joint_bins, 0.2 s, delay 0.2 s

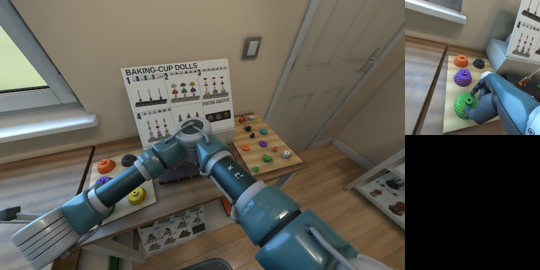R joints 85 -14 -98 104 -135 101 -37, 377 265 811, 11 32 -94, 95 -33 0, 18, tips 15 24 124, 15 70 125, 6 44 73, -10 40 65, -21 39 59. Torso joints 554. Base. Head -14 43. Camera 133 -21 1281, 71 -18 -68, -25 -97 0

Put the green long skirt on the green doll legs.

128 128 128 128 128 128 128 7 128 128 128 128 128 128 128 128 126 128 128 127 129 128 127 128 128 128 128 128 128
